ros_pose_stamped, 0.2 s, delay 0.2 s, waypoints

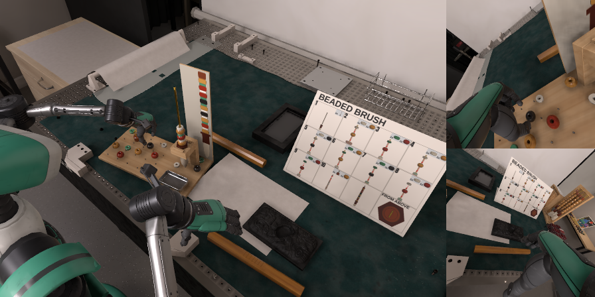R 382 -311 1033, 0 0 -100, 92 -38 0, 96, tips 15 -12 123, 21 106 124, 4 106 125, -13 107 122, -28 104 102. L 582 187 866, 0 0 -100, -96 -27 0, 22, tips 15 -21 124, 15 -72 125, 6 -44 74, -10 -40 66, -21 -39 59. Base. Camera 116 -598 1706, 52 47 -72, 66 -75 -1
right_pose: {position: {x: 0.3818, y: -0.3112, z: 1.0329}, orientation: {x: 0.831, y: 0.556, z: 0.000, w: 0.002}}
right_gripper: {position: 0.0960}
right_thumb: {thumb_x: 0.0149, thumb_y: -0.0120, thumb_z: 0.1231}
right_index: {index_x: 0.0211, index_y: 0.1056, index_z: 0.1242}
right_middle: {middle_x: 0.0039, middle_y: 0.1062, middle_z: 0.1253}
right_ring: {ring_x: -0.0125, ring_y: 0.1067, ring_z: 0.1216}
right_little: {little_x: -0.0282, little_y: 0.1044, little_z: 0.1022}
left_pose: {position: {x: 0.5818, y: 0.1868, z: 0.8664}, orientation: {x: 0.796, y: -0.605, z: 0.000, w: 0.000}}
left_gripper: {position: 0.0216}
left_thumb: {thumb_x: 0.0151, thumb_y: -0.0212, thumb_z: 0.1241}
left_index: {index_x: 0.0154, index_y: -0.0721, index_z: 0.1253}
left_middle: {middle_x: 0.0064, middle_y: -0.0436, middle_z: 0.0738}
left_ring: {ring_x: -0.0101, ring_y: -0.0402, ring_z: 0.0659}
left_little: {little_x: -0.0215, little_y: -0.0394, little_z: 0.0595}
base: {forward: 0.0000, left: 0.0000, turn_left: 0.000}

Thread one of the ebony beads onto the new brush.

right_pose: {position: {x: 0.3818, y: -0.3115, z: 1.0326}, orientation: {x: 0.830, y: 0.557, z: 0.000, w: 0.001}}
left_pose: {position: {x: 0.5813, y: 0.1865, z: 0.8582}, orientation: {x: 0.796, y: -0.605, z: 0.000, w: 0.000}}
left_gripper: {position: 0.0212}
left_thumb: {thumb_x: 0.0152, thumb_y: -0.0208, thumb_z: 0.1242}
left_index: {index_x: 0.0151, index_y: -0.0719, index_z: 0.1254}
left_middle: {middle_x: 0.0056, middle_y: -0.0437, middle_z: 0.0744}
left_ring: {ring_x: -0.0101, ring_y: -0.0405, ring_z: 0.0663}
left_little: {little_x: -0.0214, little_y: -0.0392, little_z: 0.0600}
base: {forward: 0.0000, left: 0.0001, turn_left: 0.000}
